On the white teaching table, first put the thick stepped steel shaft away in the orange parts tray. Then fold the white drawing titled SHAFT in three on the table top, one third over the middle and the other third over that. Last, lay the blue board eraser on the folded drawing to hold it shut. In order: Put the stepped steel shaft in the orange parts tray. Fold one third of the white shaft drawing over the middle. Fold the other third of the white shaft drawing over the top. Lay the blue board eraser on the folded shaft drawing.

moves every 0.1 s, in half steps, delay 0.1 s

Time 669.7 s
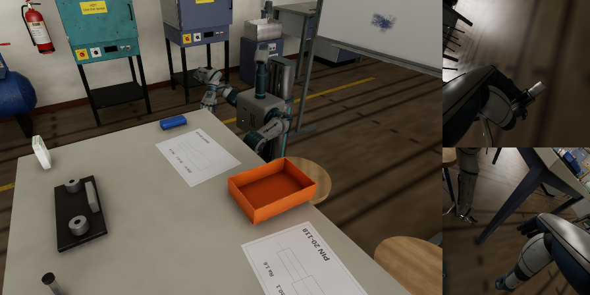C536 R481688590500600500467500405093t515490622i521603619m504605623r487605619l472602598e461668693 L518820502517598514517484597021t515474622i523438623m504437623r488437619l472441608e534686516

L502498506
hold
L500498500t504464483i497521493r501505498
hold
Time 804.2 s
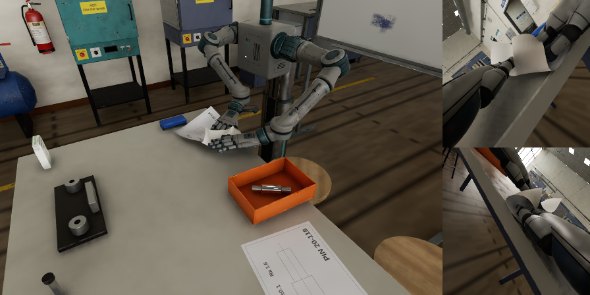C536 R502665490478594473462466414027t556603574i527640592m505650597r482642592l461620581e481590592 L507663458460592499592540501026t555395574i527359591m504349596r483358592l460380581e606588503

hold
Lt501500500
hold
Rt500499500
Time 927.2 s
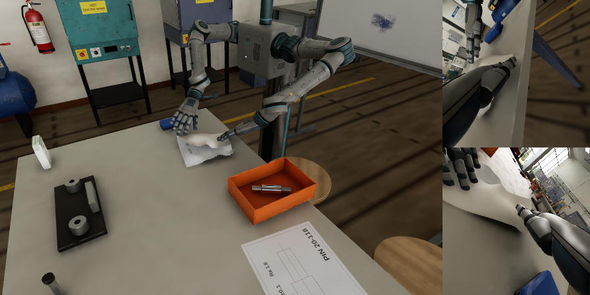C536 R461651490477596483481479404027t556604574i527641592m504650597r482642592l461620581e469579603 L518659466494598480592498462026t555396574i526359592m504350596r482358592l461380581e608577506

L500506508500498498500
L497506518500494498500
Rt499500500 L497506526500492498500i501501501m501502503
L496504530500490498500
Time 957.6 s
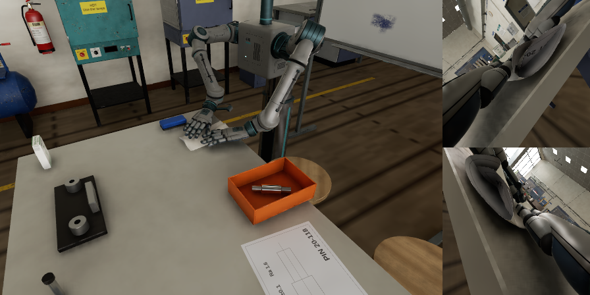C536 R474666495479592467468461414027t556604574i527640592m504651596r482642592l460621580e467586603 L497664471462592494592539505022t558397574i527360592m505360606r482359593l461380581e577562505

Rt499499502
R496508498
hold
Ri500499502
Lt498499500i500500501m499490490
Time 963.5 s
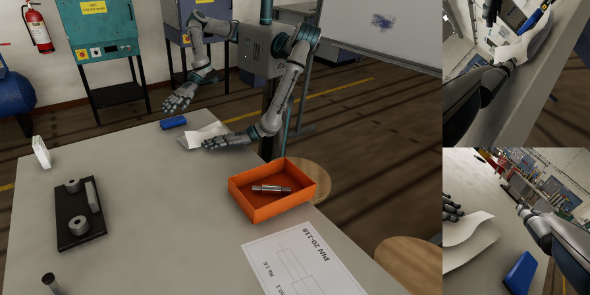C536 R457635497490597478438476425027t555604575i527640592m504651596r482642592l460621580e466568610 L500666463465593487594535493027t556397575i527359592m504350597r482359593l461380581e574564505

R451480512505526482500 Lt500503504
R455494516507528482500 Lt497502504
R463512518507526480500 Lt496501504i500499501
R469528522505526480500 Lt494500504i500499500
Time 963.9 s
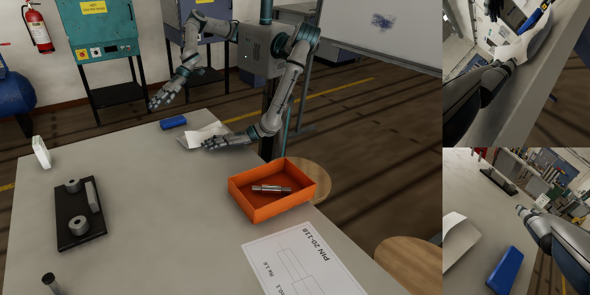C536 R447630501501598483421490439027t555604575i527640592m504651596r482642592l460621580e465568611 L500666463465593487594534493027t555397575i527360591m504350597r482359593l461380581e573564505

R479530519505520486500 Lt494500504i500500501
R490516507502510494500 L502512498i500501502
hold
Lt499502503i500502502
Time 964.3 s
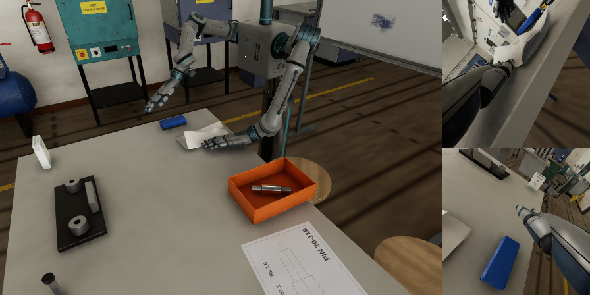C536 R443635505509598485413500451027t555604575i527640592m504651596r482642592l460621580e464571611 L500666463465593487594534493026t550395575i527359591m504350597r482359593l461380581e574564505

hold
Rt504498500
Rt524479508i498498502m500498501l501500500 Lt499501503i501502502
Rt530446525i496495504m500495503r502498502l502501499
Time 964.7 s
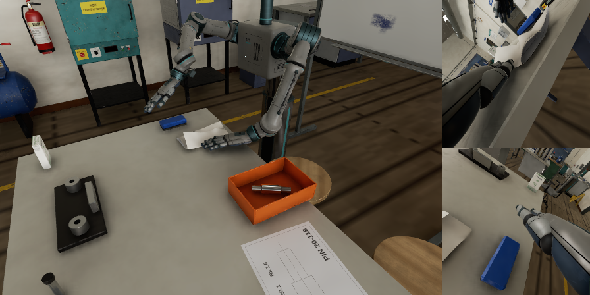C536 R443635505509598485413500451027t556604575i527640592m504651596r482642592l460621580e464571611 L500666463465593487594534493026t549395575i526359591m504350597r482359593l461380581e574564505

Rt510413537i495492505m500486506r504494506l505502498 Lt499501502
Rt466397531i496495503m500485504r505492506l506503497 Lt500501502
Rt431408509i498495503m500491502r503495503l506502497 Li501502503
Rt442442493m500495501 Lt501502502
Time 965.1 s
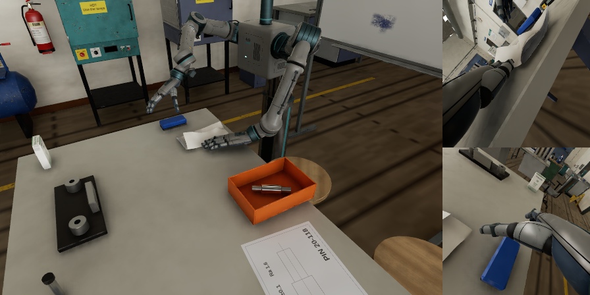C536 R443635505509598485413500450093t574521613i522633597m504638602r486637597l464623578e464571611 L500666463465593487594534493025t549395575i527359591m504350597r482359593l461380581e574564505

Rt468472487i500498501m500497500r501498501
Rt490490492 Lt500502502
Rm500499500 Lt502502502i500503503
Rt499502500i500497504m500496504r500495504l501498503
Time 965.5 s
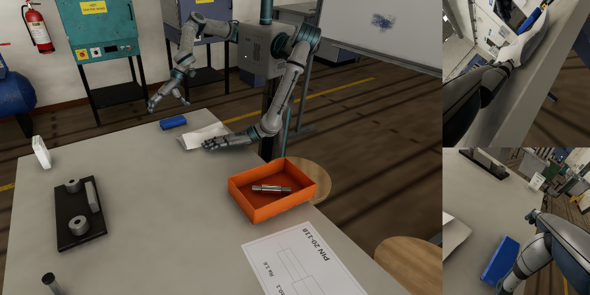C536 R443635504509598485413500450093t516463607i521630599m504632602r488634598l468624577e464571611 L500666463465593487594534493025t549395574i527359591m504350597r482359593l461380581e574564505

R498516498t499507506i500492507m500492507r500491508l502495507 Li500503504
R500534498t500505504i500498502m500498501r500494506l502496505
R500542498500502500500t500501500i500497503m500498502r500498502l500499501 Lt502501502
R500542498t500503501i500496504m500496504r500496503l501497504
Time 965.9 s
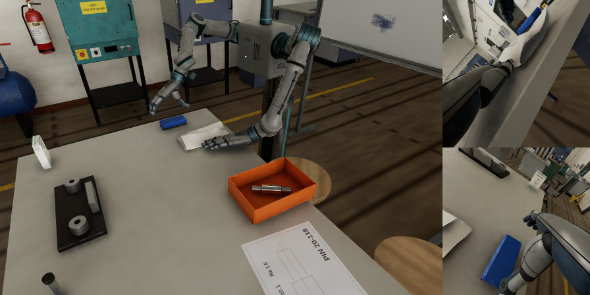C536 R443638505509598485413500450093t515468609i521625604m504627607r488626605l470620582e464572610 L500666463465593487594534493025t549395574i527359592m504350597r482359593l461380581e574564505

R500538498t500504501m500496504l501499502
R500534498t500504503i500496503m500496504l501498502
R498528500t500504503i500496502m500498501l501498502 Lt500501502i499503503
R498526500t500514508i500492504m500494502
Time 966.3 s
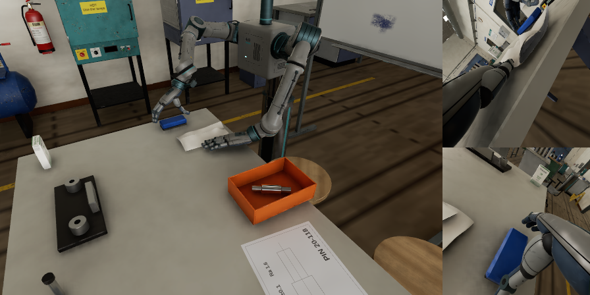C536 R443646504509598484413500451093t515471610i521621608m504624611r488623608l470618584e464576609 L500666463465593487594535493025t549394574i527360592m504350597r482359593l461380581e574564505

R500516498t500501502i500499500m500499500l500499501 Li499503503
Rt500498500i500503499 Lt501501501i500504503
hold
Ri500502499
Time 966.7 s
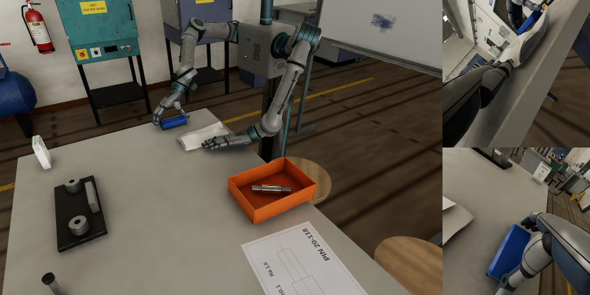C536 R443649505509598485413500451093t515473613i521618609m504621612r488622608l471616586e464577609 L500666463465593487594534493024t548394574i526360591m504350597r482359593l461380581e574564505

Rl500500501 Li501504504
Rt500506505i500486509m500490508r500489508l501493507 Lt500501502i501504505
Rt499514507i500487508l501492508
Ri500487508m500489508r500489508l501489509 Li501504506
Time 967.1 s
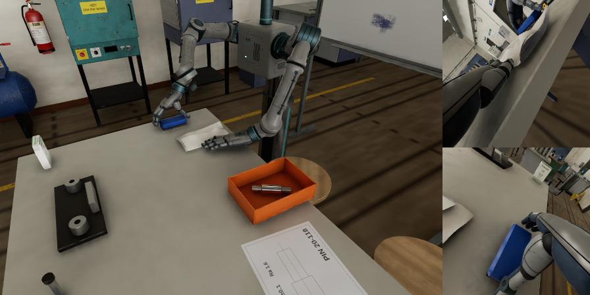C536 R443649505509598485413500451093t516472613i521618610m504620613r488620610l471615588e464578609 L500666463465593487594534493024t549394574i526360591m504350597r482359593l461380581e574564505

Rt500507504i500495503m500488505r500489505l501489508
Rt500503502i500496501m500500499r500498501l500495503 Lt501502502
Ri500495501r500496502
Rt499503500i500492502m500501499r501500500l500499501 Lt501502502
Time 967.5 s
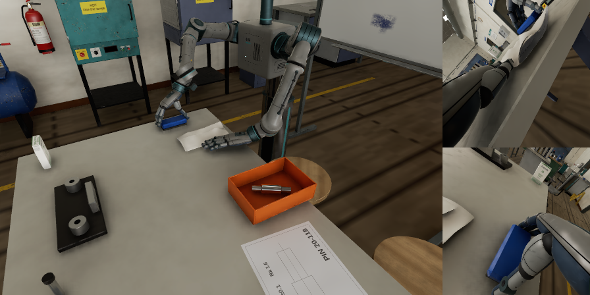C536 R443649505508598484413500451093t516478618i521610616m505608621r487610617l472602598e464577609 L500666463465593487594534493024t548394574i527360592m504350597r482359593l461380581e574564505

Rt500508502i500493503m500497501r500498501l500497502 Lt500501502
Rt500510503i500493503r500497501
Rt500510503i499492504m500496502r500497501
Rt500510502i499488504m500496502r500496501l500498501
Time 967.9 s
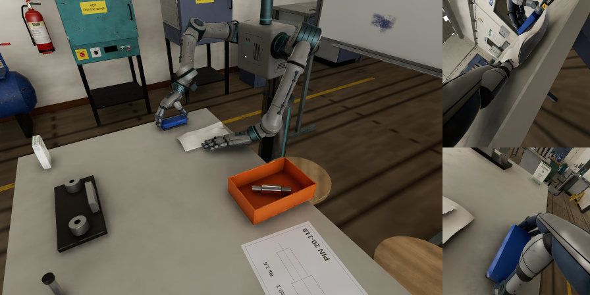C536 R443649505508598484413500451093t515482618i522608616m504608620r487610617l472600599e464577609 L500666463465593487594535493024t548394574i527360592m504350597r482359593l461380581e574564505

Rt500511503i499486505m500496502e496510502
Rt499512503i499485505r501499501e490522505
Rt498513503i499485505m500495501r501500500e486532507
Rt498514503i499484505r501499500e486538507
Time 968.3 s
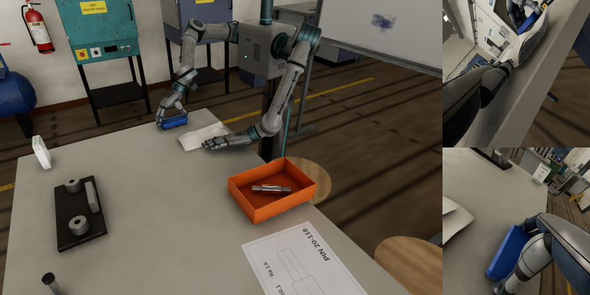C536 R443649505508598484413499451093t516483619i521609617m504607621r487608618l472598600e463579609 L500666463465593487594535493024t548394574i527360592m504350597r482359593l461380581e574564505

R498494498i499485505r502496502e490526507
R496466498r502497501
R504444492
R521438483i499484505r501495502
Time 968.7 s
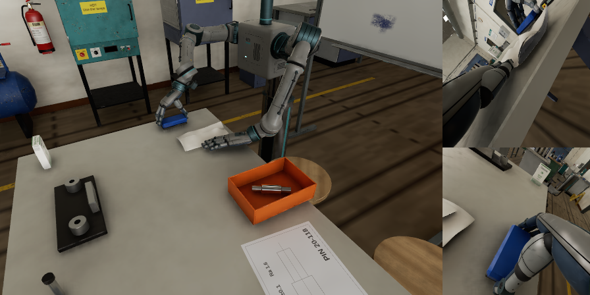C536 R443646504508598484413500451093t516484619i522609617m504607621r487609618l472598600e460583611 L500666463465593487594535493024t548394574i527360592m504350597r482359593l461380581e574564505

R540452468502500500500r501497501
R561474451
R577492442t498513502i499485505r502496502 Li501505505
R581498440
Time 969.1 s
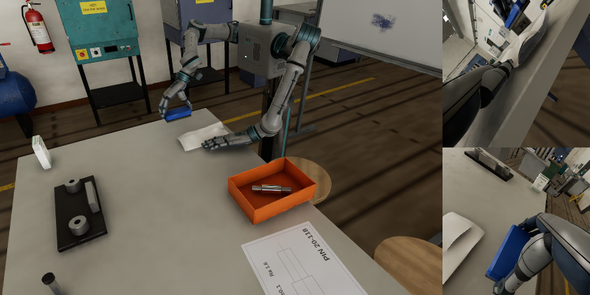C536 R452635498509599485413500451093t516484619i522609617m504607621r487608618l472598600e466578605 L500666463465593487594535493024t548394574i527360592m504350597r482359593l461380581e574564505

R579500440i499483505
R579500438i499485505r502492503
R573502444e577534452
R552510463e550554466
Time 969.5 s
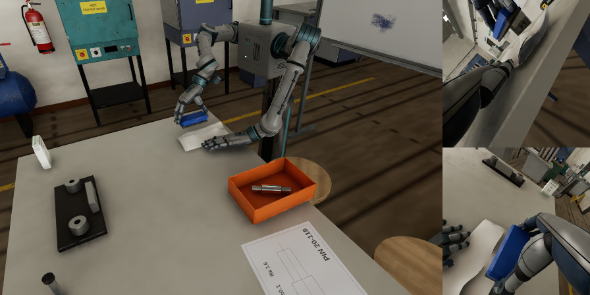C536 R469635485509599486413501451093t516484619i522609617m505607621r487609618l472598600e482581593 L500666463465593487594535493024t548394574i527360592m504350597r482359593l461380581e574564505

R523514485e515558489
R498508498498502500500t497512502r502496501e496534498
hold
Lt500500501
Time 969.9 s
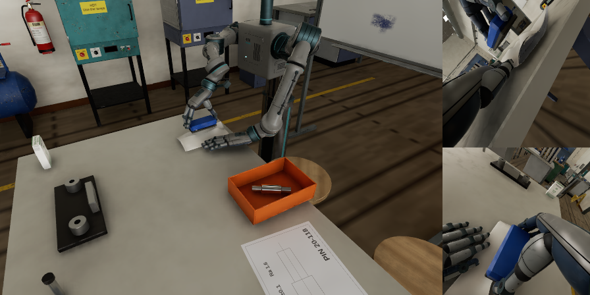C536 R476636481509598485412501452093t516484619i522609617m505607621r487606619l472598600e488591588 L500666463465593487594535493024t548394574i527360592m504350597r482359593l461380581e574564505

hold
R500500498 Lt501501501i502504506
Ri498485505m499494501r503498501 Lt502502501
Lt503502501
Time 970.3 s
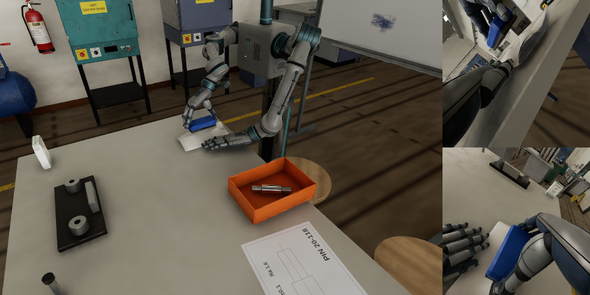C536 R476636481509598485412500452093t515484620i522609617m505607621r487606619l472598600e488591589 L500666463465593487594535493024t548394574i527360592m504350597r482359593l461380581e574564505

Lt501501501i501504505
Rt498512502i497485505r503496501 Li501503504
R498502500 L498510502
R498504504500500502500 L496510506i500503504
R498508506 L491510512
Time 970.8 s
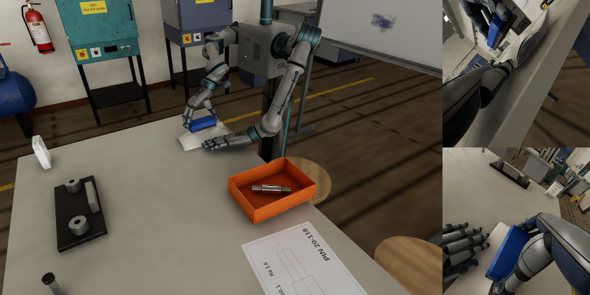C536 R476636481509598485412500452093t515484620i522609617m505607621r487607619l472598600e488591589 L500666463465593487593535493024t547394574i528360592m504350597r482359593l461380581e574564505

R496508508 L487510515
R498512506 L487510515i501503503
R498518502 L487510515
R500522498 L491508512
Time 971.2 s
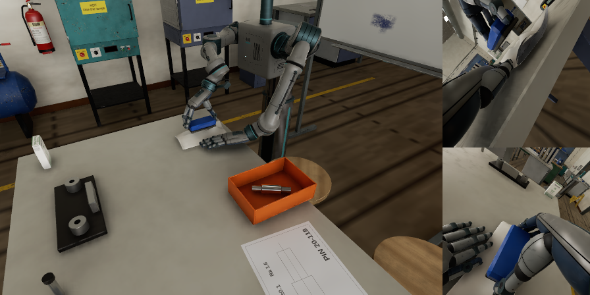C536 R476638483508598484412499452093t515484620i522609617m505607621r487606619l472598600e485592590 L498666466465593487593535493024t547394574i526360592m504350597r482359593l461380581e574564505

R500522498 Lt502501502
R500516498
Li501503503
Rt499511502i497484505r503498501 Lt503502501i501503503
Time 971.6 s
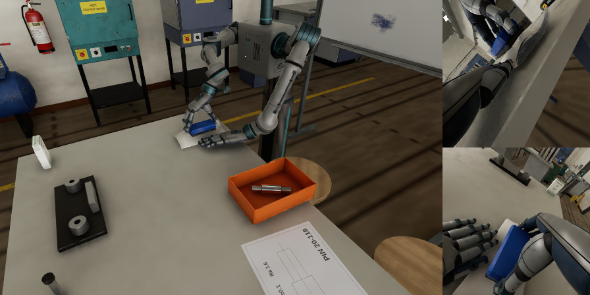C536 R476642483508598485412499452093t515484620i522609617m505607621r487606619l472598600e485594590 L497666467465593487594535493024t547394574i527359592m504350597r482359593l461380581e573563505

hold
Li501504503
R498502500 Lt504502502i501505504
R498504500 Lt503502502
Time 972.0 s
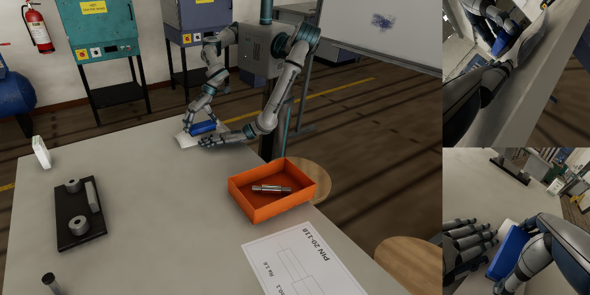C536 R476642483508598485412499452093t516483620i522609617m505607621r487607619l472598600e485594590 L497666467465593487594535493024t547394574i527359591m504350597r482359593l461380581e573563505

R498508502 Li501506506
R498512502 Li501507507
R498514502
R498512500 Li501506507
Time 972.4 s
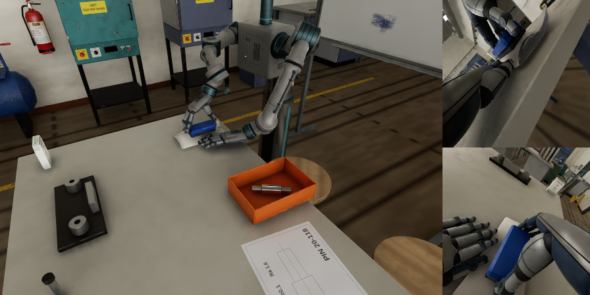C536 R476643483508598485412499452093t516483620i522609617m505607621r487607619l472598600e484594590 L497666467465593487594534493024t548395574i527361592m504350597r482359593l461380581e573563505

R498512498 Li501506507
R500512498 Li501506508
R500510498 Li501506507
R500508498t497511501i497483505r504496501 Li501505506
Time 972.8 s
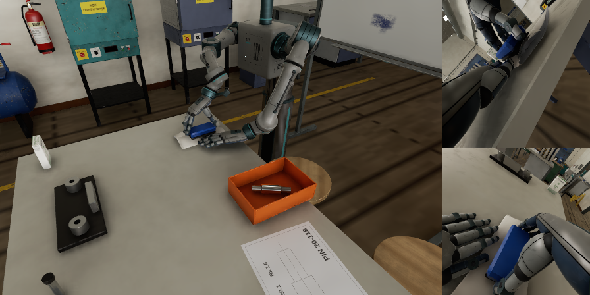C536 R476646483508598485412500452093t516483620i522609617m505607621r487607619l472598600e484595591 L497666467465593487594535493024t548395574i527361593m504350597r482359593l461380581e573563505

R498510498 Li501504505
R498510498
R500510500 Lt503501501
R500510500
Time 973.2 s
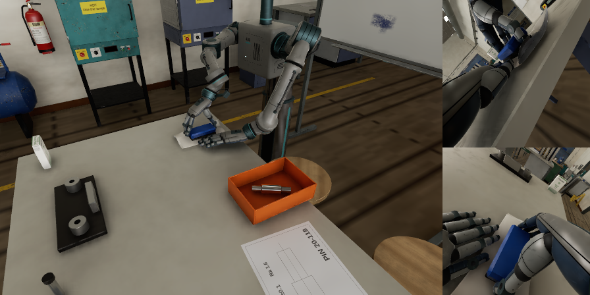C536 R476647483508598484412499452093t516483619i522609617m505607621r487606619l472598600e484596590 L497666467464593487593535493025t548395575i527360593m504350597r482359593l461380581e574563505

R498502498500500500500 L498502498500500500500t502501500
Li501505505
R502502498 Lt503500500
Lt505500500i500503503
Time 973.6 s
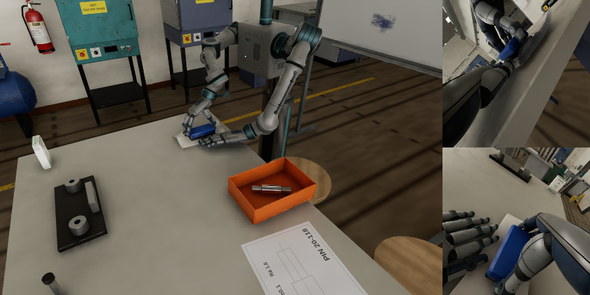C536 R475647483507598484412499452093t515484619i521609617m505607621r487607619l472598600e484596591 L497666467463592487593536493025t550396575i528361594m504350597r482359593l461380581e574564505

Rt498510502m499493502r504498501 Lt505500500
hold
Rm499494502r502497501 Lt503501500i499502502
Rt500505501i499492503m500497500r502500500
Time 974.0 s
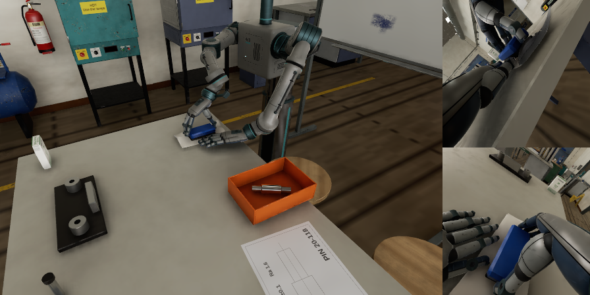C536 R475647483507598484412499452093t515483619i521609617m504607622r487608619l472598600e484596591 L497666467463592487593536493025t554395574i528361594m504350597r482359593l461380581e574564505

Rt500500499i500501500m500500499r500501500 Lt503501500
Rt500498498i500502498m500502498r500504498l500503498 Lt503501500i499501502
Rt499496497i500504497m500504497r501504498l500505497 Lt504501500i498501501
R500502500t502491496i499511491m500512492r501514490l500510493 Lt504502500
R500502500t500491495i499512490m500512492r502514489l499513490
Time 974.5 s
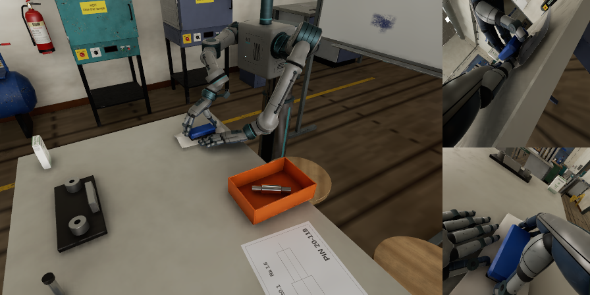C536 R476647483507598484412499452093t515481617i522612615m504609620r486611618l471601598e484596591 L497666467464592487593536493025t556396574i527361593m504350597r482359593l461380581e574563505

Rt500494497i500510491r501509493l499511491 Li499501501
Ri500500498m500503498r500502498
Rt501497499i500497502l500503497 Lt501501501i499500501
Rr500499500
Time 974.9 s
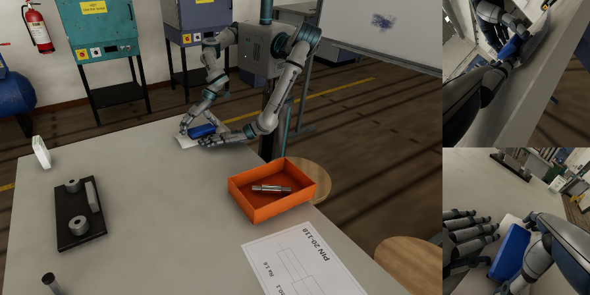C536 R476648483507598484412499452093t515476615i521624606m504621612r488623608l470614588e484596591 L497666467464592487593536493026t557396573i527361593m504350597r482359593l461380581e574563505

Rt500498499r500499500 Lt502502502
Lt501502502
Ri500499500 Li500501500
hold
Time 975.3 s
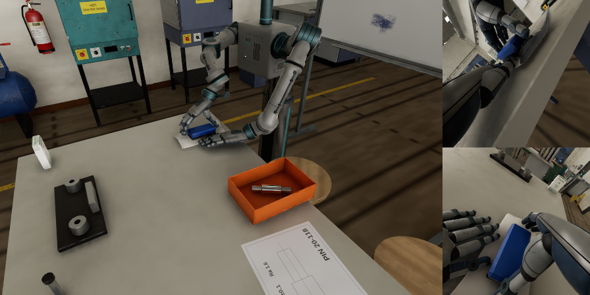C536 R476648483507598484412499452093t515472614i521620608m504621612r487622609l471615587e484596591 L497666467464592487593536493026t556396574i526360593m504350597r482359593l461380581e574563505

L500502500t500501502i501500499
L500496500
L500492500
L500488498
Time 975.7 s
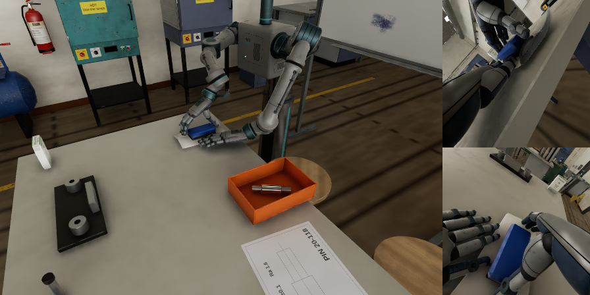C536 R476648483508598484412499452093t515472614i521619608m504621612r487622609l471615587e484596591 L497665467464592487593535493027t556397575i526361592m504350597r482359593l461380581e574563505

L502488496t499499499
L502488496
L500490496
L500496498
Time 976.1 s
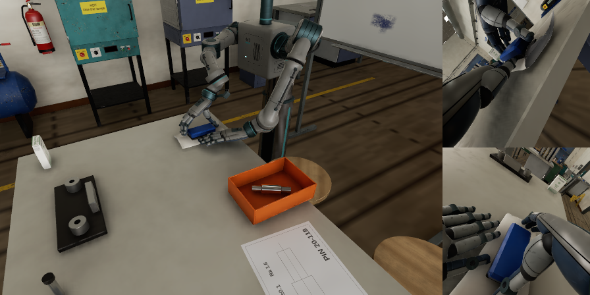C536 R476648483508598484412499452093t515472614i521619608m504621612r487622609l471615587e484596591 L497663466464592487593535493026t556397575i527360592m504350597r482359593l461380581e575561506

hold
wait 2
Rt500501501
R500500500
hold
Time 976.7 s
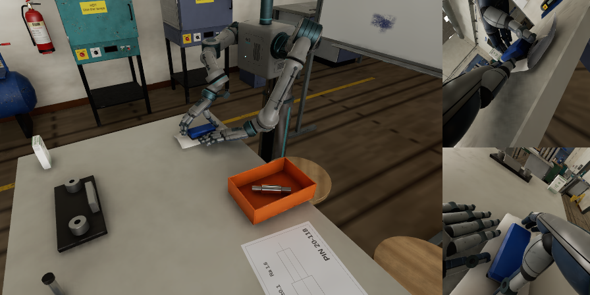C536 R476648483508598484412499452093t515473614i521619608m504621612r487622609l471615587e484596591 L497662466464592487593535493026t556396575i527360592m504350597r482359593l461380581e575561506

hold
Rt500500499
R500492500t500499499 L502490496
R500472502 L513460485
R500454504 L523434477
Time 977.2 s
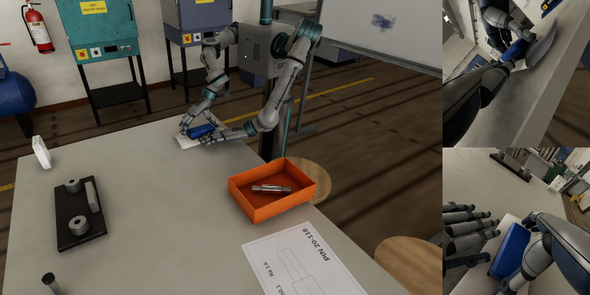C536 R476647483508598484412499452093t515473614i521619608m504621612r487622609l471615587e484596591 L497662466464593487593535493026t556396575i527360592m504350597r482359593l461380581e575560506

R500446506 L535426482e515450529
R499444510 L543426486e516450533
R497444522500500498500 L545430488e522454533
R494444538 L547430488e522458533
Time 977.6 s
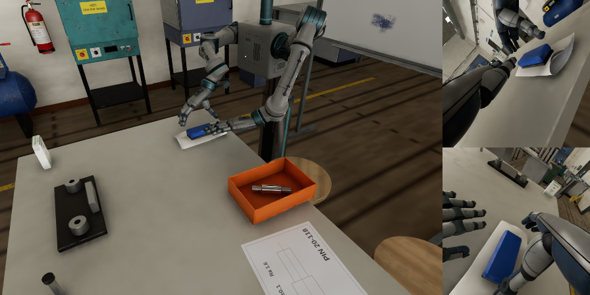C536 R476636485507598484412499452093t515472614i521619608m504621612r487622609l471615587e481590592 L505646461464592486593535493026t556396575i527360592m504350597r482359593l461380581e579550512

R493446558 L547430488e520460533
R494448572 L540438492
R494448576 L522464495
R494450574 L506492498
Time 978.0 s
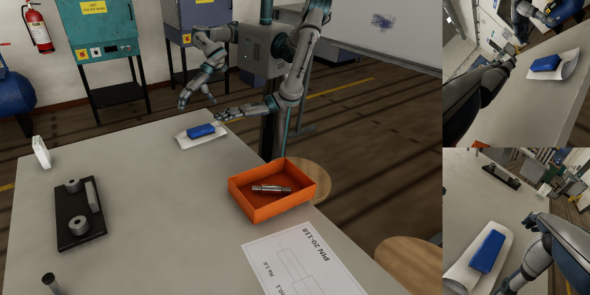C536 R474624496508598484412499452093t515472614i521619608m504621612r487622609l471615587e469582602 L515631459464592486593535494026t556396575i527360592m504350597r482359593l461380581e584542519

R492450574
R493458566
R498476538
R501492512e496502506
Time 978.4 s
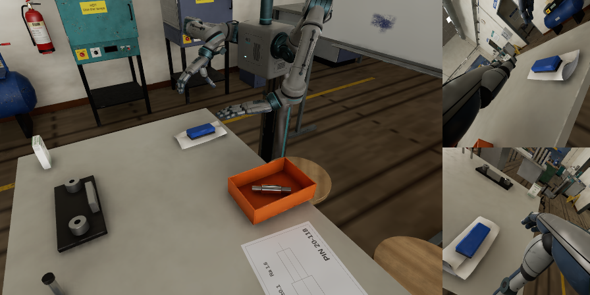C536 R472613512507598483412499452093t515472614i521619608m504621612r487622609l471615587e460574615 L516630459465593487593535494026t556396575i527360592m504350597r482359593l461380581e584541520

hold
hold
hold
hold
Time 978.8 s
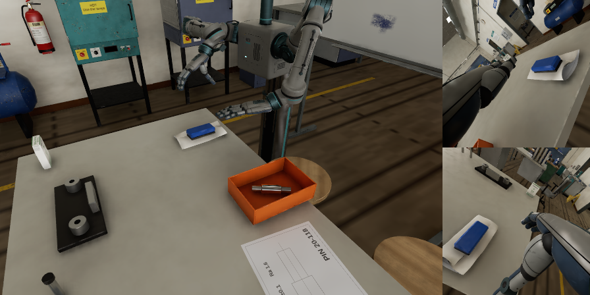C536 R473612513508598484412499452093t515472614i521619608m504621612r487622609l471615587e459574616 L516630459465593487594535494026t556396575i527360592m504350597r482359593l461380581e584541520

hold
hold
hold
hold
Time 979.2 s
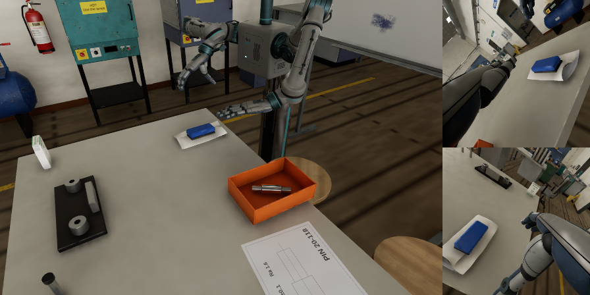C536 R473612513508598484412499452093t515472614i521619608m504621612r487622609l471615587e459574616 L516630459465593486593535494026t556396575i527360592m504350597r482359593l461380581e584541520

hold
hold
hold
hold
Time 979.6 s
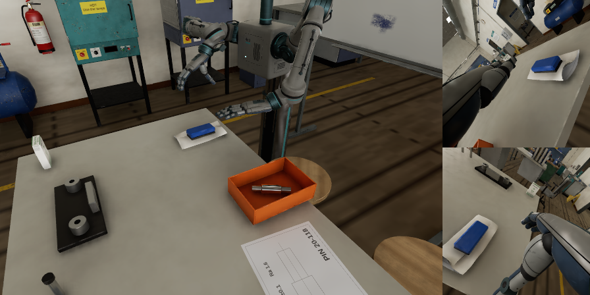C536 R473612513508598484412499452093t515472614i521619608m504621612r487622609l471615587e459574616 L515630459465593486593535494026t556396575i527360592m504350597r482359593l461380581e584541520

hold
hold
hold
hold
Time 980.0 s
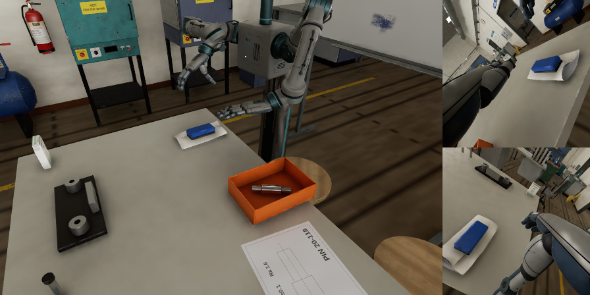C536 R473612513508598484412499452093t515472614i521619608m504621612r487622609l471615587e459574616 L515630459465593486593535494026t556396575i527360592m504350597r482359593l461380581e584541520

done
